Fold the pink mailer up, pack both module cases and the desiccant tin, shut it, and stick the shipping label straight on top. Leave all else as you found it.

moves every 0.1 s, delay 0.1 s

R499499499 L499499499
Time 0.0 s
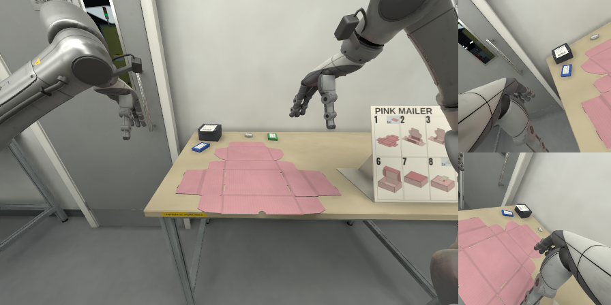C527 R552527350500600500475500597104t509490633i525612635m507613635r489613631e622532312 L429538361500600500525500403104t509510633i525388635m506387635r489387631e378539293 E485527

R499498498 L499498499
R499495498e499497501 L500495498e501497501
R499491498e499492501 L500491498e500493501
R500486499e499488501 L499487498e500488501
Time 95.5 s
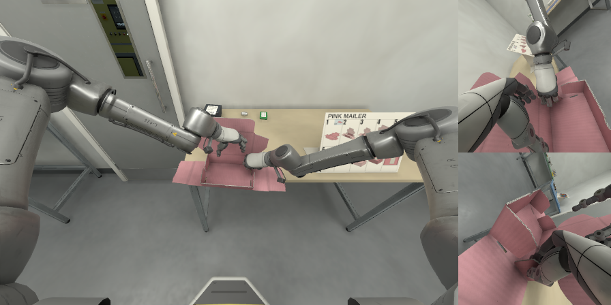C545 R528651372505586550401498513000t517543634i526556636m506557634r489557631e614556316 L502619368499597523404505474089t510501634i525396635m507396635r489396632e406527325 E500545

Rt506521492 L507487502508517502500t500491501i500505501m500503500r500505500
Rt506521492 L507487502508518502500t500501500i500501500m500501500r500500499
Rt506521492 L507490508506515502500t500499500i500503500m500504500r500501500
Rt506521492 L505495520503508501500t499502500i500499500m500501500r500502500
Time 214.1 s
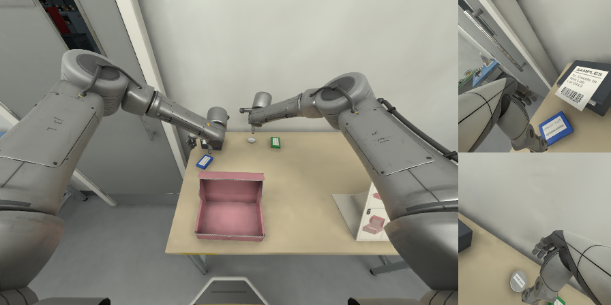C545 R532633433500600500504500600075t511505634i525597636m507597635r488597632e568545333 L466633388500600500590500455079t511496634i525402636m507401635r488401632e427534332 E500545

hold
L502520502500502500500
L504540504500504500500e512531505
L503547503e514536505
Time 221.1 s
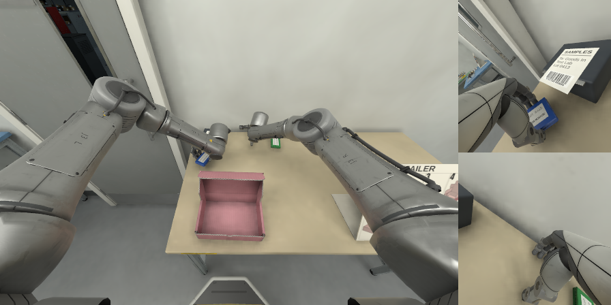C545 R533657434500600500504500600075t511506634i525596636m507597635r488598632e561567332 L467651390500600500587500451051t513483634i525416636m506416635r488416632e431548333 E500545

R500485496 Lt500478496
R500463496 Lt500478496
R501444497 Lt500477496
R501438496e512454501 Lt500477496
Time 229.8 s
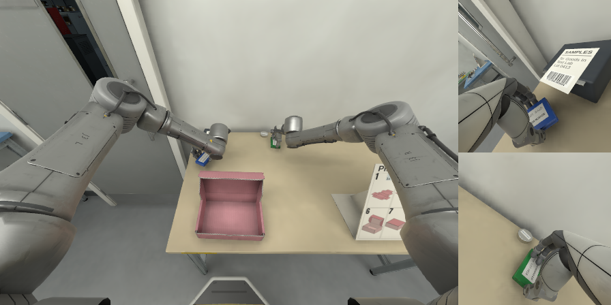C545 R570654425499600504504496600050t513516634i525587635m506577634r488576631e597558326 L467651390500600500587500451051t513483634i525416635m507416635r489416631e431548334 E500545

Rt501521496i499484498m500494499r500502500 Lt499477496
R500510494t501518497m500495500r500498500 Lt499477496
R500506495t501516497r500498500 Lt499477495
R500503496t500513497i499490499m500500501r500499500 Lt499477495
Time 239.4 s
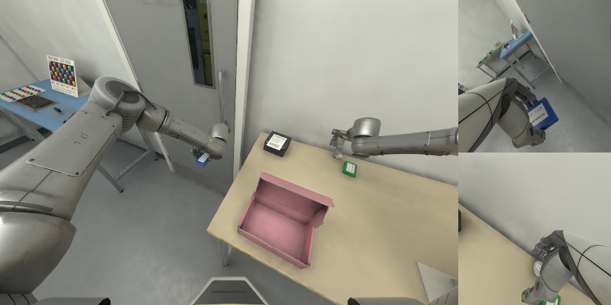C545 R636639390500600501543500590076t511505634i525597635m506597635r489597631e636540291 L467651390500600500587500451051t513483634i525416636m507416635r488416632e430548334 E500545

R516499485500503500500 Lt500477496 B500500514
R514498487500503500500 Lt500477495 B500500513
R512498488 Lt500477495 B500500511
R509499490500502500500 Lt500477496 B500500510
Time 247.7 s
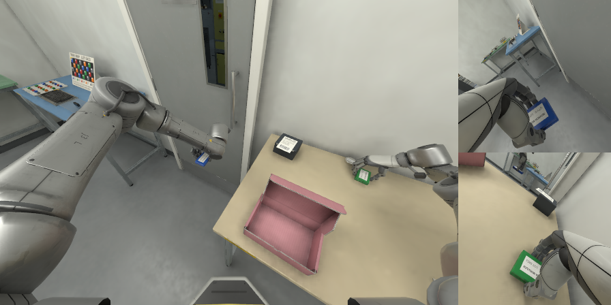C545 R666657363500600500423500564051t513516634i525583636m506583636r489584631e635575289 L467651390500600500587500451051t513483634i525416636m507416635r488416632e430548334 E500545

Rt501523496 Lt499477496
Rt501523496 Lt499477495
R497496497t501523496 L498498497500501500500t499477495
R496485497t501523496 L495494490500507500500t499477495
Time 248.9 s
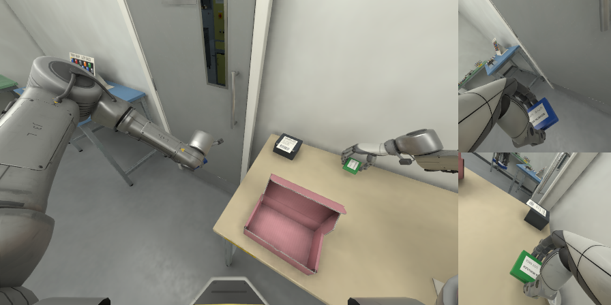C545 R641641369500600499432500573051t513516634i525583636m507583636r489584632e642543281 L460642374500600500556500417051t513483634i525416636m507416635r489416632e405537327 E500545

R446480511501508500500t501523496 L488488476499519500500t499477496
R446480512500508500500t501523496 L489487475499519500500t499477496
R447480513500507501500t501523496e487479517 L489487476500519500500t499477496
R447481513500507501500t501523496 L489488477500518499500t499477496i499511499e468495480
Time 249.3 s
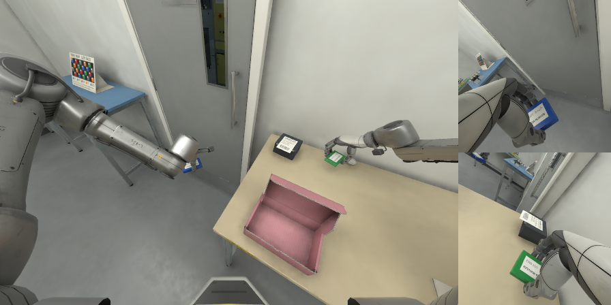C545 R617632375500600500442500581051t513516634i525583636m507583636r489584632e640534284 L455636363499600501529501404051t513483634i525416636m507416635r489416632e393532320 E500545

R447481512500508500500t501523496i500487498 L489488477499518499500t499477495e465500477
R447481512500508500500t501523496 L489488476499518499500t499477495
R447480512501508500500t501523496 L489488477500517500500t499477495i499511498
R447481511500508500500t501523496 L493492485500512500500t499477495
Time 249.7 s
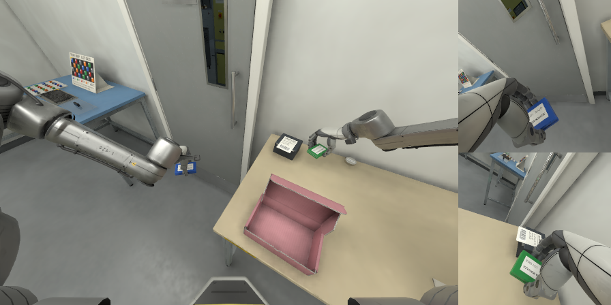C545 R596625381500600500452500588051t513516634i526583636m507583636r489584632e632523293 L451632354500600500504500400051t513483634i525416636m507416635r488416632e380531311 E500545

R450482511500507500500t501523496 L497496494t499477495
R468488507500504500500t501523496 Lt499477496
Rt501523496 Lt499477496
R500498499t501523496 Lt499477496
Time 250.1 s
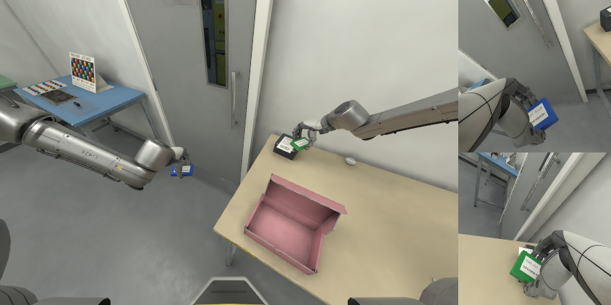C545 R583621384500600500458500591051t513516634i526583636m507583636r489584632e623515299 L451631353500600500499500400051t513483634i525416636m507416635r488416632e379530309 E500545

Rt501523496 Lt499477496
Rt501523496 Lt499477496
R499499499t501523496 Lt499477496
R499500500t501523496 Lt499477496
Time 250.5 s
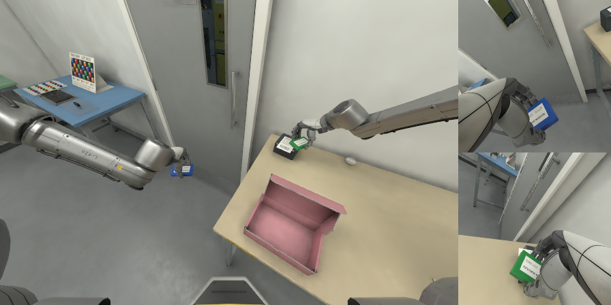C545 R582620384500600500458500591051t513516634i526583636m507583636r489584632e623516300 L451631353500600500499500400051t513483634i525416636m507416635r488416632e378530309 E500545

R500500501t501523496 L499500499t499477496
Rt501523496 L499500499t499477496
Rt501523496 Lt499477496
R500499499t501523496 Lt500477496
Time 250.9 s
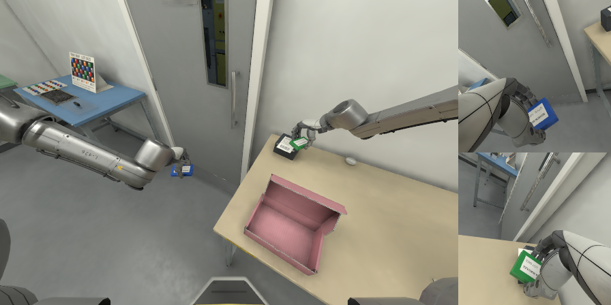C545 R583621385500600500458500591051t513516634i526583636m507583636r489584632e623516300 L450631353500600500499500400051t513483634i525416636m507416635r488416632e378531309 E500545

Rt501523496 Lt500477496
Rt501523496 Lt500477496 B499500499
Rt501523496 Lt500477496 B495502493
Rt501523496 Lt500477496 B486505481
Rt501523496 Lt500477496 B475510466
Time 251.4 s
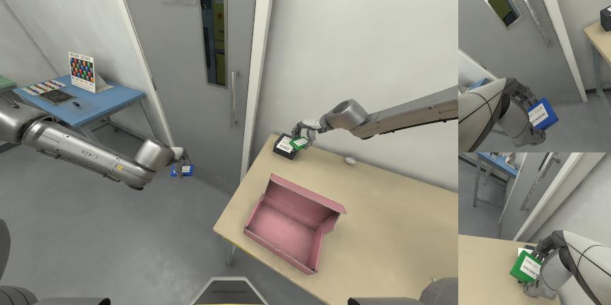C546 R583621384500600500458500591051t513516634i526583636m507583636r489584632e623516297 L450631352500600500499500400051t513483634i525416636m507416635r488416632e379530308 E500545

Rt501523496 Lt500477496 B464514452
Rt501523496 Lt500477496r500504499 B456517440
Rt501523496 Lt500477496 B450520431
Rt501523496 Lt500477496 B446522425
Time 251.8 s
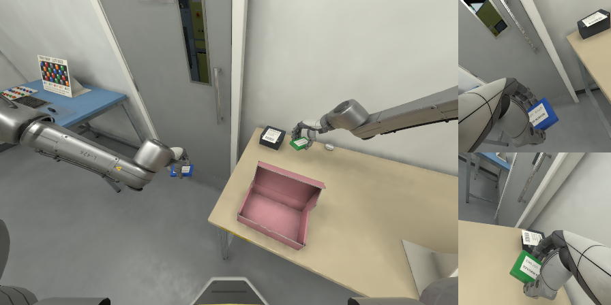C545 R583621384500600500458500591051t513516634i526583636m507583636r489584632e623516299 L450631352500600500499500400051t513483634i525416636m507416635r488416631e378530308 E500545

Rt501523496 Lt500477496r500503499 B443524422
Rt501523496 Lt500477496 B443524422
Rt501523496 Lt500477496 B446523425
Rt501523496 Lt500477495 B450521430
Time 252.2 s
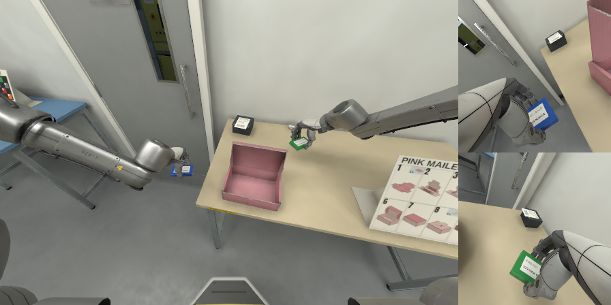C545 R583621385500600500458500591051t513516634i526583636m507583636r489584632e622516300 L450631353500600500499500400051t513483634i525416636m507416635r488416631e378531309 E500545

Rt501523496 Lt500477495 B456517440
Rt501523496 Lt500477496 B464514451
Rt502523496 Lt500477496r500503500 B474510465
Rt502523496 Lt500477496 B485506479
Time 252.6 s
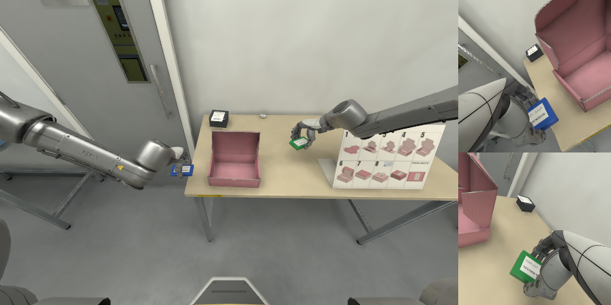C545 R583621386500600500458500591051t513516634i526583636m507583636r489584632e623517299 L450631354500600500499500400051t513483634i525416636m507416635r488416631e379531311 E500545

Rt502523496 Lt500477496
Rt502523496 Lt500477496
Rt502523496 Lt500477496
Rt502523496 Lt500477496
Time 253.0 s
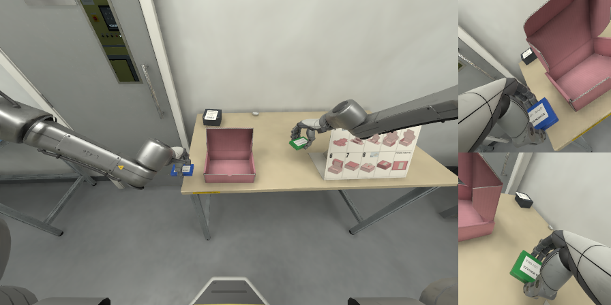C545 R583621385500600500458500591051t513516634i526583636m507583636r489584632e623516300 L450631353500600500499500400051t513483634i525416636m507416635r488416631e378531308 E500545

Rt502523496i498487498 Lt500477496m499507499
Rt502523496 Lt500477495
Rt502523496 Lt500477496
Rt502523496 Lt500477495
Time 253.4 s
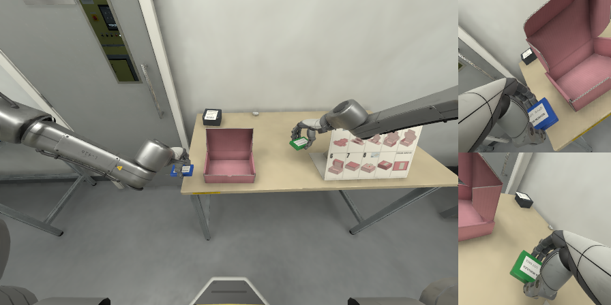C545 R583621385500600500458500591051t513516634i525583636m507583636r489584632e623516300 L450631353500600500499500400051t513483634i525416636m506416635r488416631e378531309 E500545

Rt502523496 Lt500477495
Rt502523496 Lt500477495
Rt502523496 L502499499t500477495
Rt502523496r501496499 L519499504t500477495
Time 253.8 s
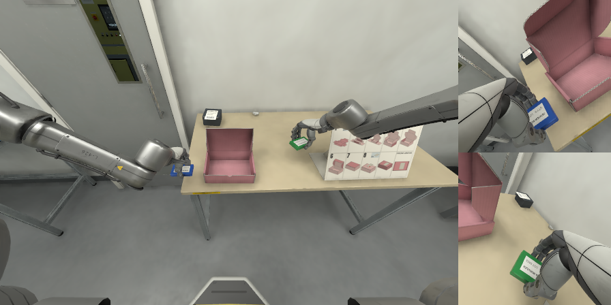C545 R583621385500600500458500591051t513516634i525583636m507583636r489584632e623516300 L451631353500600500499500400051t513483634i525416636m506416635r488416631e378531309 E500545

Rt502523496 L540500510t499477496e536503529
Rt502523496 L555501512t499478496e549504536
Rt502523496r500497500 L559502510t499477495e553505534
Rt502523496 L559502506t499477495e553506530
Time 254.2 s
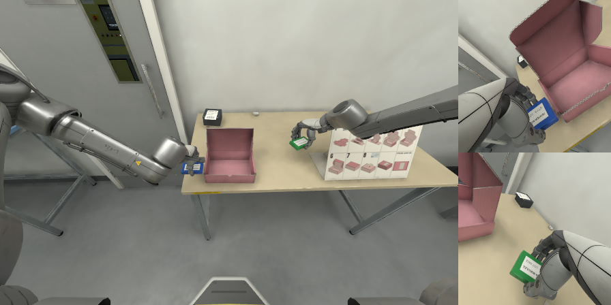C545 R583621385500600500458500591051t513516634i525583636m507583636r489584631e622516300 L470632357500600500499500400051t513483634i525416636m506416635r488416631e395532321 E500545

Rt502523496 L557501505t499477495e555505526
Rt502523496 L556501505t499477495e555506522
Rt502523496 L556501505t499477495e553509518
Rt502523496 L556501506t499477495m500508498e552510514
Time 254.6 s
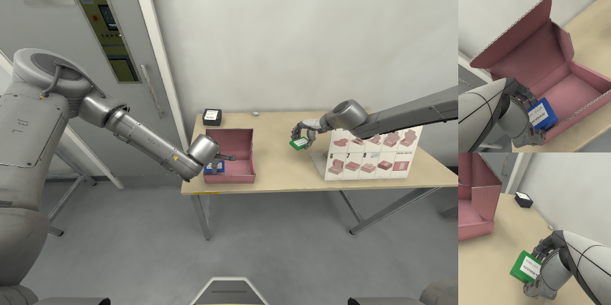C545 R583621385500600500458500591051t513516634i525583636m507583636r489584632e623516300 L493633360500600500500500400051t513483634i525416636m506416635r488416631e418535331 E500545

Rt502523496 L554501506t499477496e552508510
Rt502523496 L536501503t499478496
Rt502523496 L514499500t499478496
Rt502523496 L499498499t499477496
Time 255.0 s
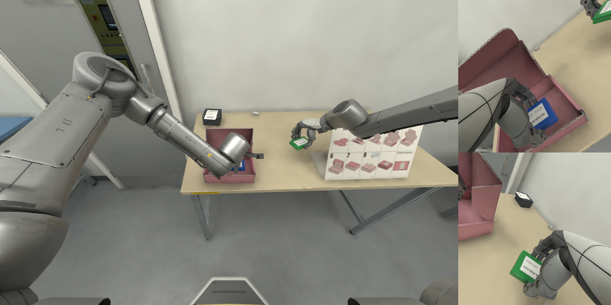C545 R582621385500600500458500591051t513516634i525583636m507583636r489584632e622516299 L508633362499600500499500400051t513483634i525416635m507416635r488416631e431536333 E500545

Rt502523496 Lt499477496
Rt502523496 Lt499477496
Rt502523496m499494499 Lt499477496
Rt502523496 L500505507t499477496
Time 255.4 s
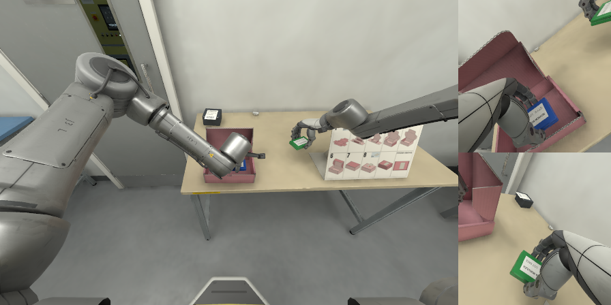C545 R583620385500600500458500591051t513516634i525583636m507583636r489584632e622516300 L509633362500600500499500400051t513483634i525416635m507416635r488416631e432536333 E500545

Rt502523496r500496499 L498518522t499477496
Rt502523496 L497533530t499477495e506529503
Rt502523496 L497545526t499477495e510539503
Rt502523496r500497500 L498546515t499477495e509539502
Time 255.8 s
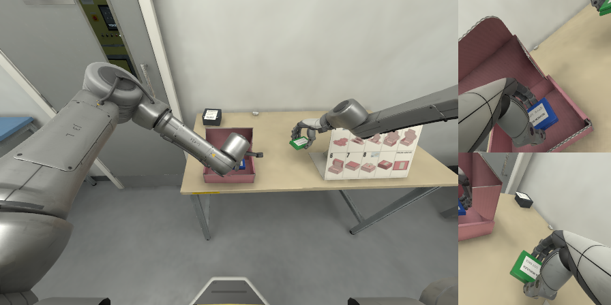C545 R582620385500600500458500591051t513516634i525583636m506583636r489584631e622515300 L508645372499600499499499400051t513483634i525416635m507416635r488416631e434545334 E500545

Rt502523496 L499535505t499477496
Rt501523496 L499522500t499487498i500506499m500504499r500502500
Rt501523495 L499508499t500499500i500501500m500501500r500501500
Rt501523495r500496499 Lt500501500i500499500m500499500r500499500
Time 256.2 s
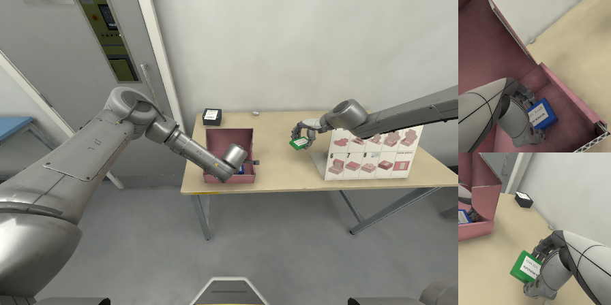C545 R582621385500600500458500591051t513516634i525583636m506584636r489584632e622516299 L508656373500600500499500400052t513484634i525415635m507415635r488416632e435555334 E500545

Rt501523496
Rt501523496 Li500499500m500499500r500498500
Rt501523496i500487497 Lt500501500i500499500m500499500
Rt501523496r500497500 Lt499504500i500495500m500496500r500495500
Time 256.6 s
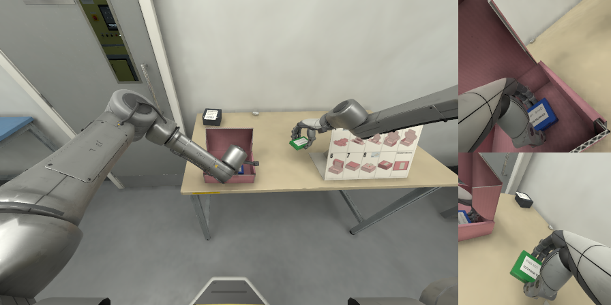C545 R582621385500600500458500591051t513516634i525583636m506584636r489584631e622516300 L508656374500600500499500400055t513485634i525414636m507414635r488414631e435555334 E500545

Rt501523496 Lt499508500i500492500m500493500r500492500
Rt501523496 Lt499507500i500493500m500492500r500492500
Rt501523496r500496499 Lm500495500
Rt501523496 Lt500501500
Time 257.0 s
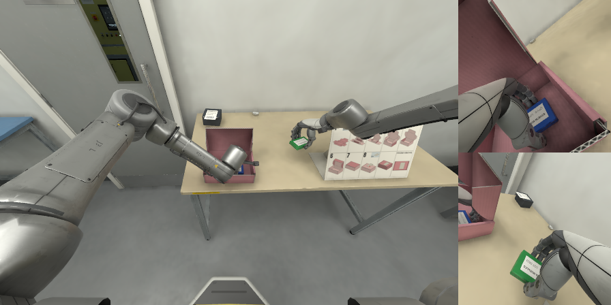C545 R582621385500600500458500591051t513516634i526583635m506584636r489584632e622516300 L508656374500600500499500400070t512492634i525406636m507406635r488406632e435555334 E500545

Rt501523496
Rt501523496r500497499
Rt501523496
Rt501523496
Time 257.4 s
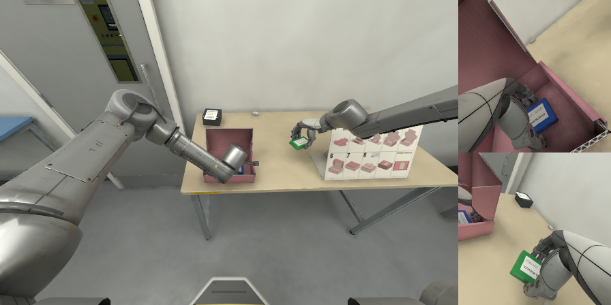C545 R582621385500600500458500591051t513516634i526583635m506584636r489584631e622516300 L508656374500600500499500400071t511493634i525406636m507405635r488405632e435555334 E500545

Rt501523496m500493498
Rt501523496
Rt501523496 L499490497
Rt501523496m500494499 L499469495e497476501
Rt501523496r500498500 L499452490e494462499
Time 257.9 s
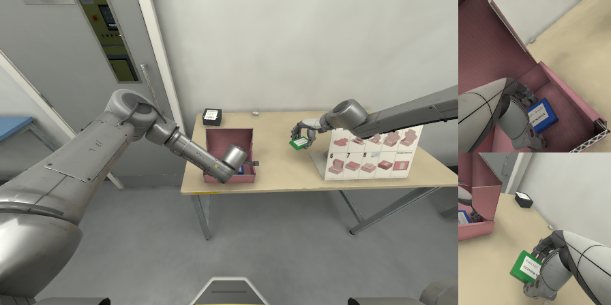C545 R582621385500600500458500591051t513516634i526582635m506583635r489584631e622516299 L508654373500600500499500400071t511493634i525406636m507405635r488405632e434551334 E500545

Rt501523496 L499446484e493459498
R493506495500502500500t501523496 L495455473e491464496
R479517490500506500500t501523496r500497500 L489466463
R466528481500510500500t501523496 L476483460t500502500i500498500m500498500r500498500
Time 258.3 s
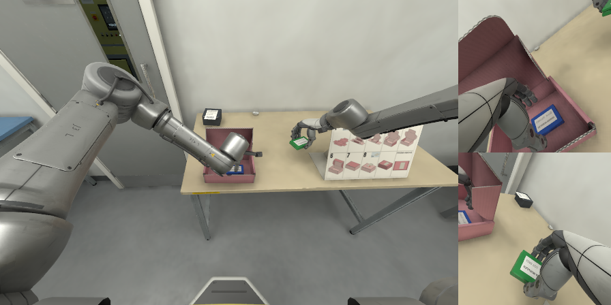C545 R581622384500600500460500591051t513516634i526583635m506583636r489584631e621517302 L507635366500600501499501400071t511493634i525406636m507405635r488405632e429536333 E500545

R457521476501511500500t501523496e482501519 L461490474
R454512470500511499500t501523496e482498516 L448496488
R453504467500511499500t501523496i498488498e484500514 L443499494
R455501465500511499500t501523496e490507511 L443500496t500502500i499498500m500498500r500498500
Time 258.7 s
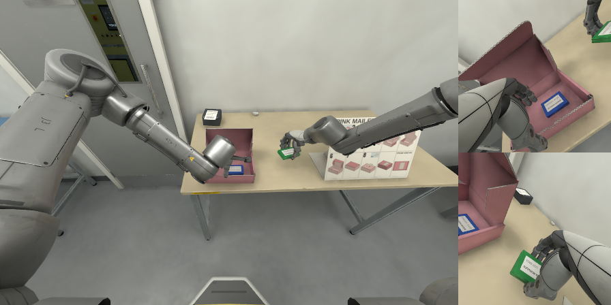C545 R564631374500600500474500597051t513516634i526583635m506583636r489584632e614516307 L491631356500600501499501400075t511494634i525404636m507404635r488403632e412534329 E500545

R456500465500510500500t501523496e493514512 L445499497
R456501467500510500500t501523496e493522515 L445499497i500498500
R454500472500509500500t501523496e488527519 L444499498t500501500
R451501479500508500500t501523496e478527524 L453499498
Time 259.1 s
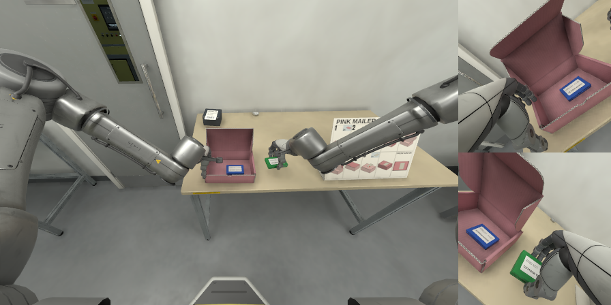C545 R546631361500600500489500599051t513516634i525583635m506583636r489584632e612524313 L469631356500600500499500400078t511496634i525402636m507402635r488401632e392532319 E500545

R448502489500506500500t501523496 L474499498
R446503499500505500500t501523496
R446503506500503500500t501523496e447507528 L501500500
R447503508500502500500t501523496e446506524
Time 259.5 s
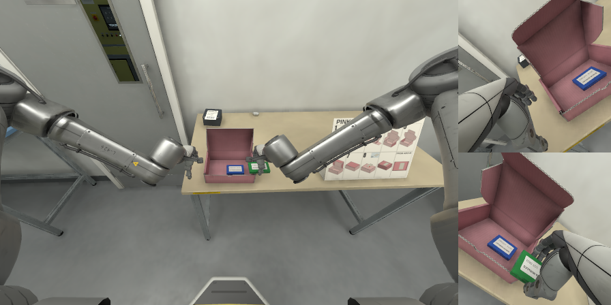C545 R525632358500600500498500600051t513516634i525583635m506583636r489584632e595530324 L460631356500600500499500400079t511496634i525401636m507402635r488401632e387531316 E500545

R447502509501502500500t501523496e446506520
R456501507501502500500t501523496e456506515
R476500503t501523496
R494499500t501523496
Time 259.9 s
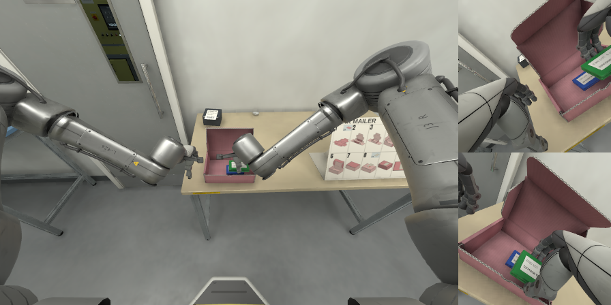C545 R506634361501600500501500600051t513516634i525583635m506583636r489584632e578532330 L460632356500600500499500400079t511496634i525401636m507402635r488401632e387531315 E500545

R503499499t501523496
Rt501523496
Rt501523496
Rt501523496
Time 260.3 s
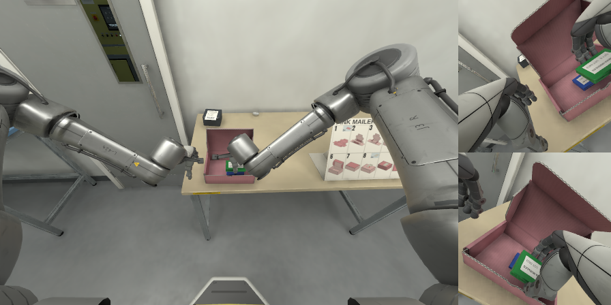C545 R505634362500600500500500600051t513516634i525583635m506583636r489584632e578532330 L460632356500600500499500400079t511496634i525401636m507402635r488401632e387532316 E500545

R502499499t501523496 L501499499
Rt501523496
Rt501523496
Rt501523496
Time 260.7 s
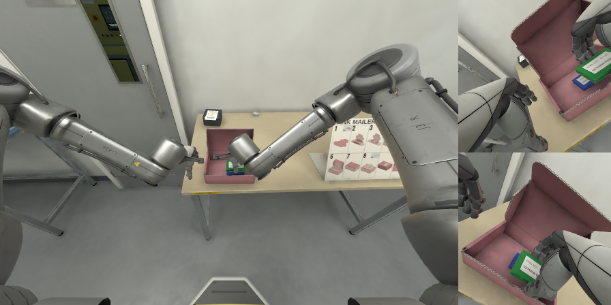C545 R506634362500600500500500600051t513516634i525583635m506583636r489584632e579532330 L460632356500600500499500400079t511496634i525401636m507402635r488401632e387532316 E500545

Rt501523496
R501500501t501523496
R501508513t501523496
R502519527t501523496m500493498
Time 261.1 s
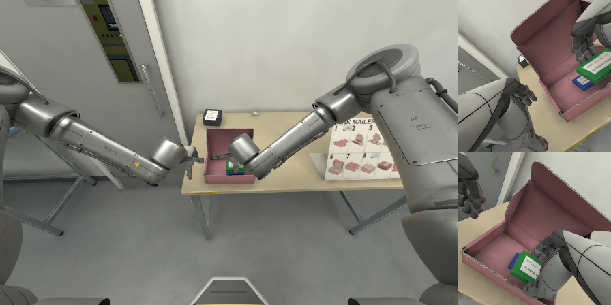C545 R506635364500600500501500600051t513516634i525583635m506583636r489584632e579533331 L460632356500600500499500400079t511496634i525401636m507402635r488401632e387532316 E500545

R502532529t501523496i500488498e494527505
R502540522t501523496e492534505
R501535511t501523496e493531504
R501524503t500519497i499490499m500495499e496523502
